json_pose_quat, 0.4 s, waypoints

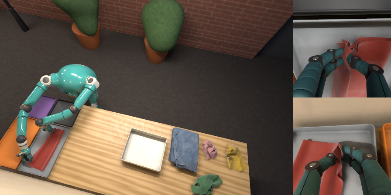R 839 -265 842, 69 13 -72, -2 -98 -19, 0, tips 0 -11 147, 12 7 148, -12 5 148. L 539 -152 834, 0 0 -100, 26 96 0, 0, tips 0 15 145, 12 -4 146, -12 -1 146. Base. Camera 1011 742 2483, -48 3 -87, -3 100 5
{"right": {"position": [0.839, -0.265, 0.842], "rotation": [0.087, -0.925, 0.046, -0.366], "gripper": 0.000, "thumb": [0.000, -0.011, 0.147], "index": [0.012, 0.007, 0.148], "middle": [-0.012, 0.005, 0.148]}, "left": {"position": [0.539, -0.152, 0.834], "rotation": [0.002, 0.133, 0.991, 0.000], "gripper": 0.000, "thumb": [0.000, 0.015, 0.145], "index": [0.012, -0.004, 0.146], "middle": [-0.012, -0.001, 0.146]}, "base": [0.000, 0.000, 0.000]}

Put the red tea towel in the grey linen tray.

{"right": {"rotation": [0.086, -0.925, 0.046, -0.367], "thumb": [0.000, 0.008, 0.137], "index": [0.012, -0.007, 0.141], "middle": [-0.012, -0.009, 0.140]}, "left": {"position": [0.539, -0.157, 0.826], "rotation": [0.003, 0.121, 0.993, 0.000], "thumb": [0.000, -0.009, 0.132], "index": [0.012, 0.015, 0.135], "middle": [-0.012, 0.018, 0.135]}}
